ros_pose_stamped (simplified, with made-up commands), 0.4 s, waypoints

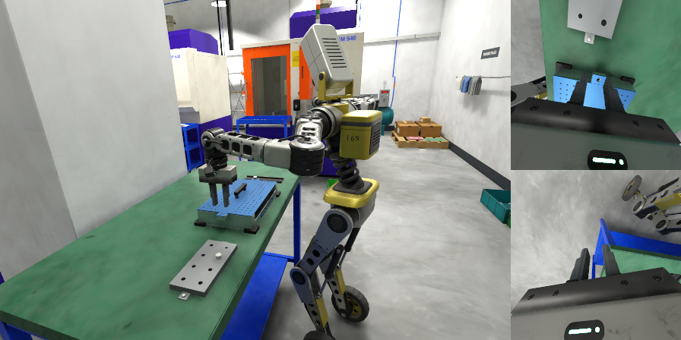R 300 -385 147, 0 0 -100, -68 73 0, 24. L 202 522 117, 0 0 -100, 95 32 0, 30. Base. Camera -376 1051 478, 60 -74 -32, -79 -61 -5
right_pose: {position: {x: 0.3001, y: -0.3848, z: 0.1469}, orientation: {x: -0.366, y: 0.931, z: 0.001, w: 0.000}}
right_gripper: {position: 0.0241}
left_pose: {position: {x: 0.2021, y: 0.5217, z: 0.1170}, orientation: {x: 0.583, y: 0.813, z: 0.000, w: 0.001}}
left_gripper: {position: 0.0296}
base: {forward: 0.0000, left: 0.0000, turn_left: 0.000}

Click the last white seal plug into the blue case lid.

right_pose: {position: {x: 0.3002, y: -0.3848, z: 0.1472}, orientation: {x: -0.366, y: 0.931, z: 0.001, w: 0.001}}
left_pose: {position: {x: 0.1309, y: 0.6082, z: 0.1042}, orientation: {x: 0.583, y: 0.812, z: 0.001, w: -0.002}}
